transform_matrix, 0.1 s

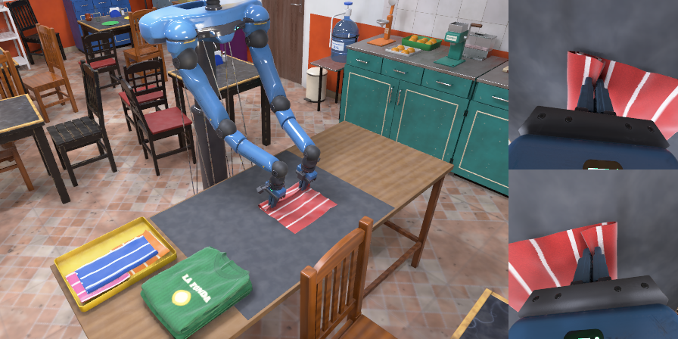R 548 -122 826, -21 -1 -98, -98 0 21, 8. L 555 80 827, -21 0 -98, 98 0 -21, 8. Base. Camera 1590 -1090 1981, -64 53 -56, 66 75 -3
right matrix: 0.003 -0.978 -0.207 0.548 -1.000 -0.002 -0.006 -0.122 0.005 0.207 -0.978 0.826; gripper: 0.008
left matrix: 0.001 0.977 -0.212 0.555 1.000 -0.002 -0.002 0.080 -0.002 -0.212 -0.977 0.827; gripper: 0.008
base: 0.000 0.000 0.000

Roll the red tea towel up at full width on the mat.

right matrix: 0.003 -0.984 -0.177 0.552 -1.000 -0.003 0.003 -0.123 -0.003 0.177 -0.984 0.826; gripper: 0.018
left matrix: 0.001 0.984 -0.176 0.558 1.000 -0.001 0.001 0.080 0.001 -0.176 -0.984 0.827; gripper: 0.018
